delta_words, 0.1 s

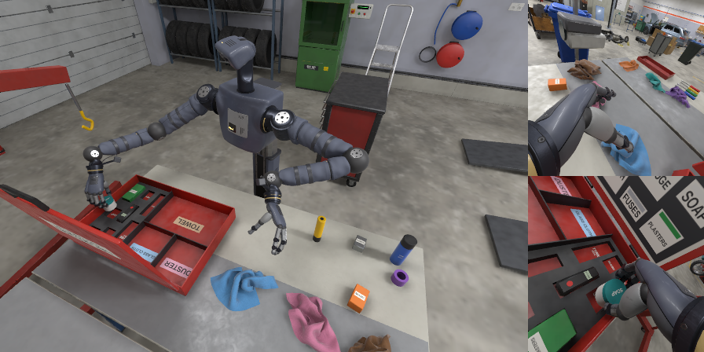R -732 872 785, 1 100 0, 13 0 -99, 46, tips 15 16 124, 21 77 125, 4 78 125, -13 72 121, -27 74 109. L 1 740 482, -54 62 -57, -73 0 69, 96, tips 15 10 124, 21 -104 125, 4 -104 125, -13 -105 122, -28 -103 103. Base. Camera 982, 1 67 74, 100 -1 0

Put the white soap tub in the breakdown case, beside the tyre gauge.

R left 2 down 18 near 2 tipaway 0 close 14t501520496i499488498m500493499r500498499l500500500 L right 0 close 1t500500500i500501500m500500500r500500500l500500501 B500500500
